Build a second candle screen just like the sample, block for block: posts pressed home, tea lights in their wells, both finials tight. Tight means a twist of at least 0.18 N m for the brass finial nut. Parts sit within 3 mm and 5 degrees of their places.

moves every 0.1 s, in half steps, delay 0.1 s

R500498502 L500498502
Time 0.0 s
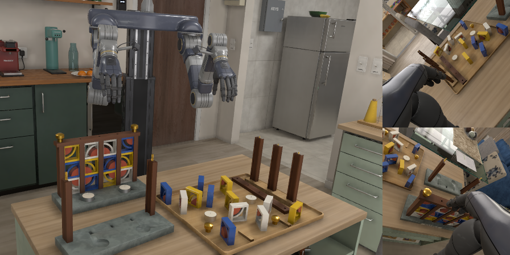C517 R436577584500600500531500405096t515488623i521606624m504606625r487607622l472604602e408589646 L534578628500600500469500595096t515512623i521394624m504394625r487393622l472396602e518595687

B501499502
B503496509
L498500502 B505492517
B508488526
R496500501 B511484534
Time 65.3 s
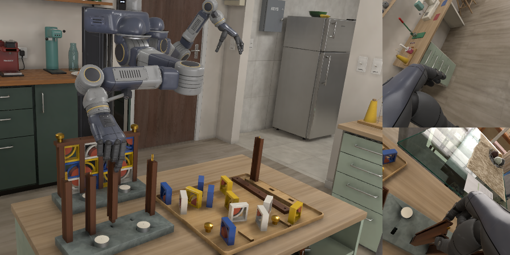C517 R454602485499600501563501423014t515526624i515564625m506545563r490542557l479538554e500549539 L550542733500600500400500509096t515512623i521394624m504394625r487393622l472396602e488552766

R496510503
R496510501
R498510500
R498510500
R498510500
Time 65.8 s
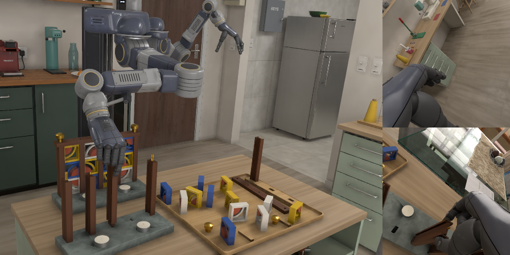C517 R454605485499600501563501423014t515526624i515564625m506545563r490542557l479538554e500550539 L550542733500600500400500509096t515512623i521394624m504394625r487393622l472396602e488552766

R498510500
R498508500
R498508500
R498510500
R498510502
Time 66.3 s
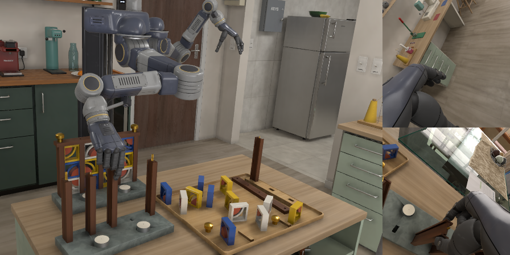C517 R454608485499600501563501423014t515526624i515564625m506545563r490542557l479538554e499552539 L550542733500600500400500509096t515512623i521394624m504394625r487393622l472396602e488552766

R496512503
R496514503
R498500500500500500500
hold
hold
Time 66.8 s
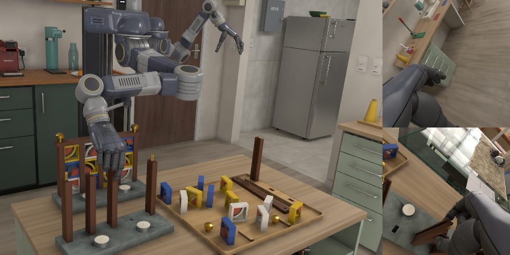C517 R454608485499600500563501423014t515526624i515565625m506545563r490542557l479538554e499552539 L550542733500600500400500509096t515512623i521394624m504394625r487393622l472396602e488552766

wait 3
Rt502518495i503481494l500500501
Rt501505499i501494499l500500501
Rt500499500i500501500l501500500
R496502503t500498500i500502500l500500499
Rt500497500i500503500
R498500500t500496500i500504500m500500501r500500501l500500501
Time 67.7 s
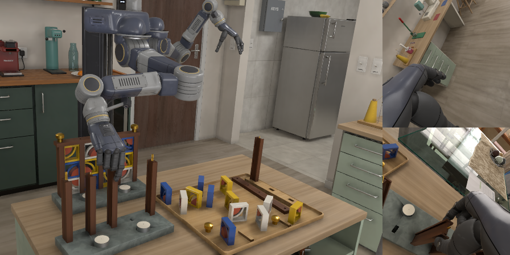C517 R454608485499600500563501423017t515524624i515567626m506545563r490542557l479538554e499552539 L550542733500600500400500509096t515512623i521394624m504394625r487393622l472396602e488552766

Rt500492500i500511499m500499505r500500503l500500503
Ri500509499m500500506r500499504
R498498500i500506500m500500506r500497504
Ri500501500m500500506r500499505l500501503
Rm500499505
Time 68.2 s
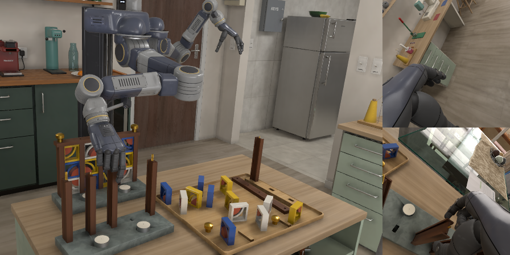C517 R454608485499600500563501423029t515517624i515578625m506544569r491540561l479538556e499553539 L550542733500600500400500509096t515512623i521394624m504394625r487393622l472396602e488552766

Rr499501503l500501503
R498494500m500500502
R498472500r500500502
R500450502
R503438506e508468501
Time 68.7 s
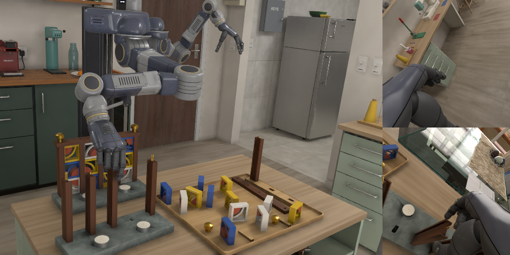C517 R454605485499600500563501423030t515516624i515577625m506544574r490540565l478539559e500552539 L550542732500600500400500509096t515512623i521394624m504394625r487393622l472396602e488552766

R513440514e516468509
R541460535e539482538
R567482557e561494568
R581496567e569500589
R584502570e565502602
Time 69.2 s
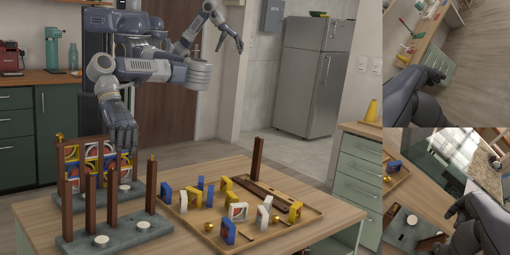C517 R463593492499600500563501423030t515516624i515577625m506544574r490540566l478539560e508546547 L550542732500600500400500509096t515512623i521394624m504394625r487393622l472396602e488552766

R582504569502502500500e556500610
R579504567e550498621
R579504567
R579502567500500498500
R581502567
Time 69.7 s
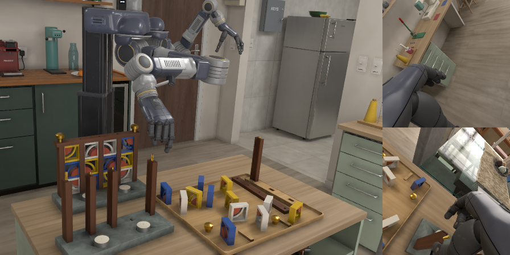C517 R488594514499600500562501422030t515516624i515577625m506544574r490540566l478539560e524546587 L550542733500600500400500509096t515512623i521394624m504394625r487393622l472396602e488552766

R583504566500502500500e494494647
R581504567e480490646
R582504569e464494639
R581504567e454496630
R583502566e445492614
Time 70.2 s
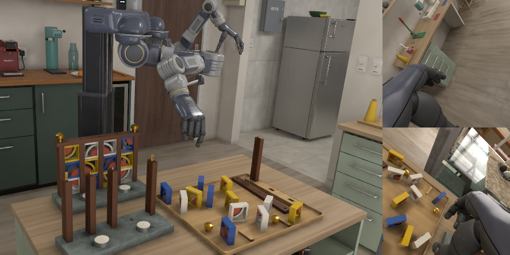C517 R511595533499600500561500421030t515516624i515577625m506544574r490540566l478539560e516545626 L550542733500600500400500509096t515512623i521394624m504394625r487393622l472396602e488552766

R583504566502502498500e443486600
R583504564
R583504564
R583502564
R583502564
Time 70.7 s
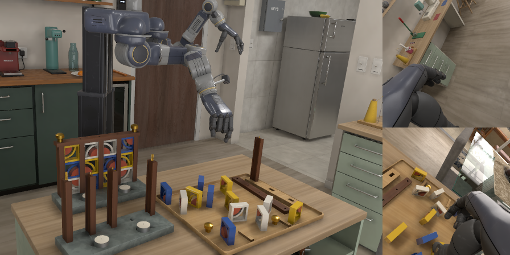C517 R532596550500600500561500421030t515516624i515577625m506544574r490540566l478539560e504543645 L550542733500600500400500509096t515512623i521394624m504394625r487393622l472396602e488552766

R583502564500502500500
R583504564e472502525
R583504566
R583504564
R576502559500502498500
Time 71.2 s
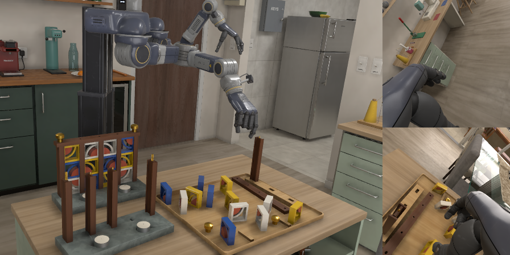C517 R558597571500600500560500420030t515516624i515577625m506544574r490540566l478539560e494545653 L550542733500600500400500509096t515512623i521394624m504394625r487393622l472396602e488552766

R559502546
R541502533e505504495
R519498515
hold
hold
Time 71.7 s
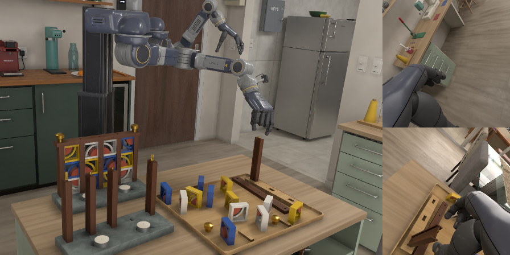C517 R570598581500600500559500420030t515516624i515577625m506544574r490540566l478539560e494546653 L550542733500600500400500509096t515512623i521394624m504394625r487393622l472396602e488552766

R498500498
R498504498
R497518496502500500500
R495530495
R495538495
